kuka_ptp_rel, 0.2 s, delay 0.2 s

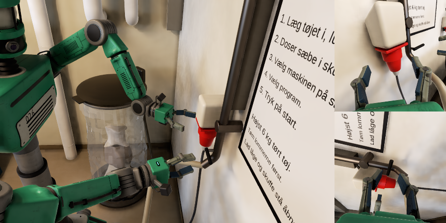R joints 115 46 44 110 -31 44 48, 671 -235 1200, 92 39 0, 0 0 -100, 40. L joints 129 -11 21 96 -10 57 -4, 683 -24 1214, 86 -50 0, -50 -86 0, 93. Torso joints 430. Camera 569 -758 1718, 3 85 -53, 100 -1 5

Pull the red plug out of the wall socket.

R: PTP_REL {A1 0.04, A2 0.07, A3 -0.01, A4 0.05, A5 -0.02, A6 -0.02, A7 0.01}
L: PTP_REL {A1 -2.92, A2 -0.23, A3 1.56, A4 -6.56, A5 0.13, A6 -4.13, A7 -1.79}
